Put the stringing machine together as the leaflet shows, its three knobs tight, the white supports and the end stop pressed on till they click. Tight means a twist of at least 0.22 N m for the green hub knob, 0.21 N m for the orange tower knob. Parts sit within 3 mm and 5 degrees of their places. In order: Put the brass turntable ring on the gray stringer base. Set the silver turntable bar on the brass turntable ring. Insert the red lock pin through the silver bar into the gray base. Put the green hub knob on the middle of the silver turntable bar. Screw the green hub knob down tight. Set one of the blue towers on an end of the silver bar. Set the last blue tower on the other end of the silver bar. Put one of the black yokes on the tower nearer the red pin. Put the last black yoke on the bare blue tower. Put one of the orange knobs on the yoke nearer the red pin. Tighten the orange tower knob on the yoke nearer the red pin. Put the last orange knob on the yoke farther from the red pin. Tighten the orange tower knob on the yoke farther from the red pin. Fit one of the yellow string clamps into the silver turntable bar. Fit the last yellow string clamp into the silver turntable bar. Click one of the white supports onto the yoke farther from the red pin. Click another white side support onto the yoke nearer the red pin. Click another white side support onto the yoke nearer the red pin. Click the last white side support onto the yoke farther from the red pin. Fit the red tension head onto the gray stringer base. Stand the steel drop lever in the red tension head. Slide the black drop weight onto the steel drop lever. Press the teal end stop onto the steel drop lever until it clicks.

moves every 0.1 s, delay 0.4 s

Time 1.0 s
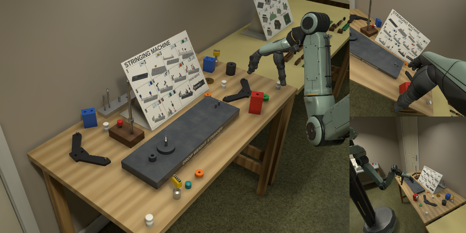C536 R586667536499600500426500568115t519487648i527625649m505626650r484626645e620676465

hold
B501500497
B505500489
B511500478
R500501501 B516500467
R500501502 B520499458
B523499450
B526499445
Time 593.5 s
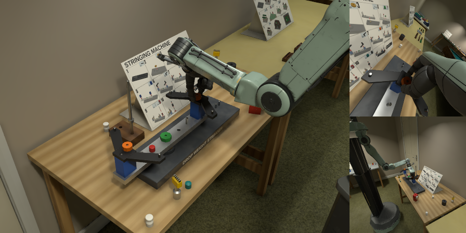C536 R521683528500600501566500575013t519533648i521576650m508554576r486552567e570629445

R500499501500503500500
R500499500500503500500t511528491i504476491
R500500500500503500500
hold
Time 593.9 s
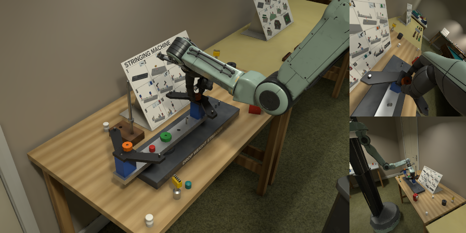C536 R521683528500600501568499573013t519533648i521576650m508554576r486552567e569629446

R500499501500502500500
R499499501500503500500
hold
R500499501500502500500
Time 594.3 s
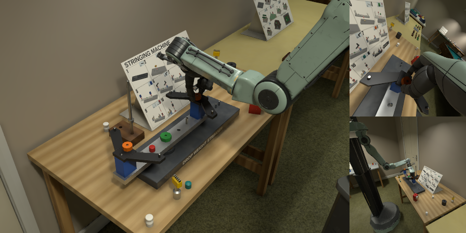C536 R522683528500600501571499571013t520533648i522576650m508554576r486552567e568628446

R500499500
hold
hold
R500499501500503500500
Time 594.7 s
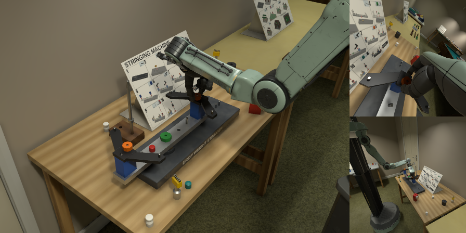C536 R521683528500600501572499569013t520533648i522576650m508554576r486552567e568628447

R499499501500505500500
R499499501500506500500
R500499500500506501500
R500499500500505501500
R500499501500505500500
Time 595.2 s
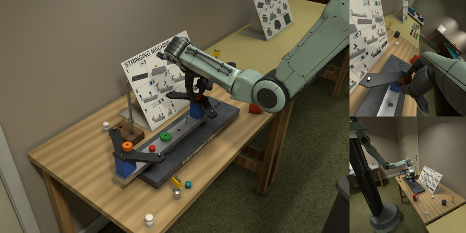C536 R522683528500600501573499568013t520533648i522576650m508554576r486552567e567628447

Rt512528490
hold
hold
Rt506514496i500487496
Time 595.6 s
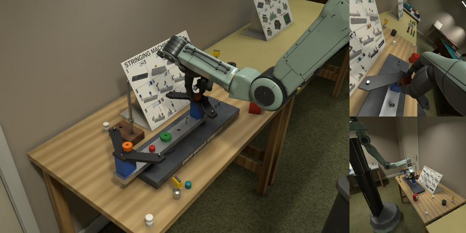C536 R522683528500600501578500562013t520533648i522576650m508554576r486552567e565627449

Rt499500500i500499500
Rt500499500i501500500
Ri501501500
R500500499t501500500i500501500
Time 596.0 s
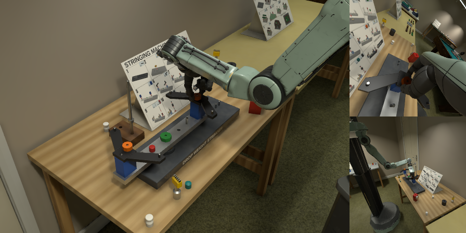C536 R521683528500600501579499561013t520533648i522576650m508554576r486552567e565626449

Rt501500500
Rt501496500i499505500m500500501r500500501
Rt501493500i498510499m500499506r500498505
Rt500494500i498510499m500498509r500497508
Rt500497500i499505500m500499509r500497508
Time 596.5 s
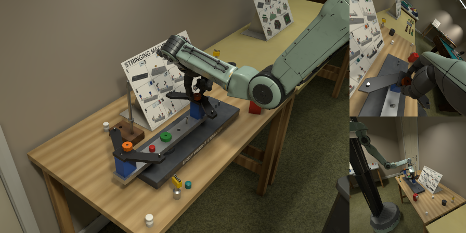C536 R521683528500600501580499560017t519530648i522578650m508554576r486552567e565626449

Ri499501500m500500507r500499506
Rr500500504
Rt500501500
Rt500501500m500500501
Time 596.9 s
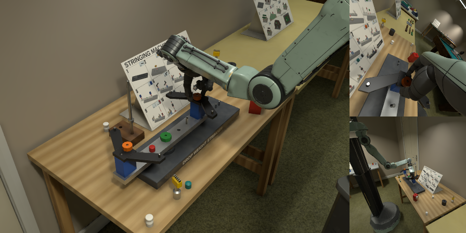C536 R521683528500600501580499560027t520524648i520588649m508552584r486549574e565626449

Rr500500501
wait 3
R500497500
R500493500
R500488500
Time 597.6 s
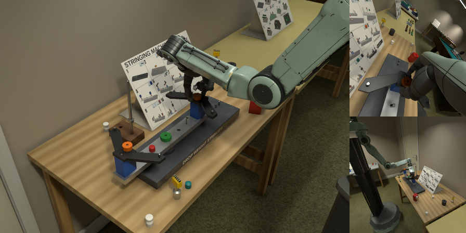C536 R521683528500600501580499560027t520524648i520588650m508552589r486548580e565626449

R501484500500499500500
R501480501499496500500
R501479502499493500500
R502481502500490500500
R502482501500487500500
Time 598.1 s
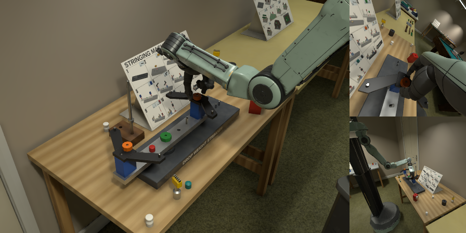C536 R521680528500600501580499560027t520524648i520588650m508552589r486548580e565626449

R502482501500487500500
R502483502500488500500
R502487502500489500500
R501489502500492500500
